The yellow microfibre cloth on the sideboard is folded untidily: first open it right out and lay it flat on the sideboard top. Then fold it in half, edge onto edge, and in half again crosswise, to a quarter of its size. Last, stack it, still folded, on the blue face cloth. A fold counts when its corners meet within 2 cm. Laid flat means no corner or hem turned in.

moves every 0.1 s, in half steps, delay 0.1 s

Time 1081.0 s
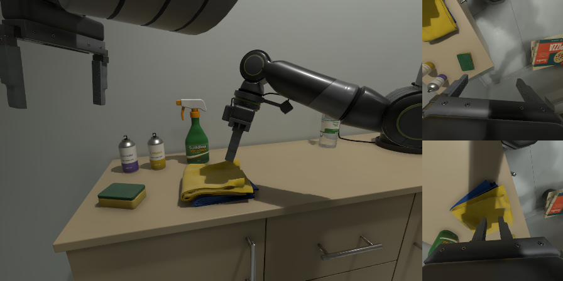C517 R508549374474596496484492402025e582517342 L443509332485599496462491408110e494481280

R467506548509478484500
R469510546509478487500
R473514544509478487500
R474516543509480487500
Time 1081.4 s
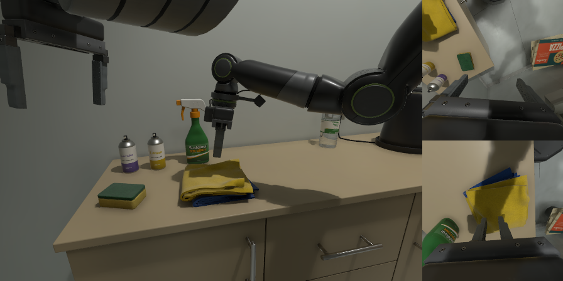C517 R500551385486599499500499400025e571508351 L443509332485599496462491408110e494482280

R478514534509484491500
R485510521506488495500
R493504510
hold
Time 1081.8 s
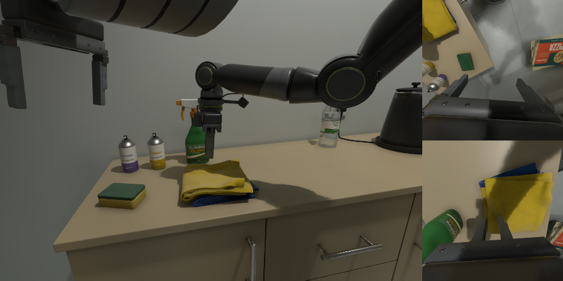C517 R496554392493600503512503401025e565503355 L443509332485599496462491408110e494482280

hold
hold
hold
hold
R498506496498506496500
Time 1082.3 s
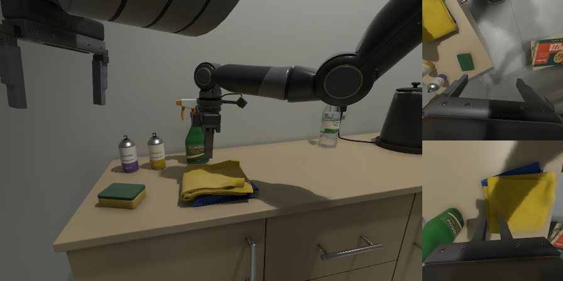C517 R496554392492600503511504401025e565503355 L443509332485599496462491408110e494482280

R495512496498512493500
R494514498497514490500
R495516496497514490500
R495516496498510496500
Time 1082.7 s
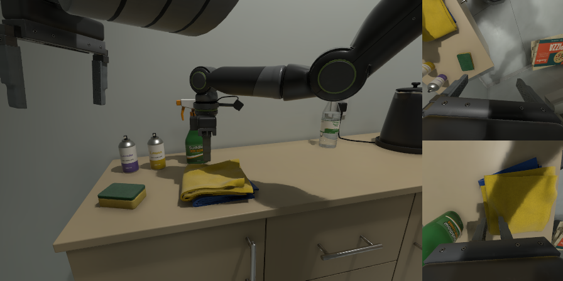C517 R494558392499600501503501400025e559498356 L443509332485599496462491408110e494482280

R500516497498504499500
R502516497
R504516498
R502510497
